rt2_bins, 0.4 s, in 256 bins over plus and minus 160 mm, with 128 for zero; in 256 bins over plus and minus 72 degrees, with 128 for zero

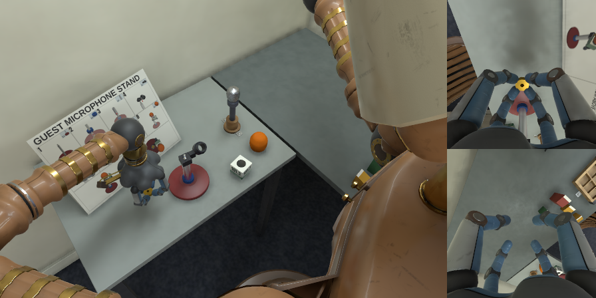R 120 -760 268, 0 0 -100, 31 95 0, 70, tips 0 -45 179, 45 0 179, 0 45 179, -45 0 179. L 606 56 86, 1 0 -100, 86 51 1, 24, tips 0 24 176, 22 -1 176, 0 -20 175, -21 1 176. Camera 103 276 973, 39 -45 -80, -75 -66 0

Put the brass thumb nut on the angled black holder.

0 128 128 128 128 128 128 164 128 128 128 128 128 128 128 128 128 128 128 128 120 90 190 128 128 132 243 128 128 128 128 128 128 128 128 128 128 128 128
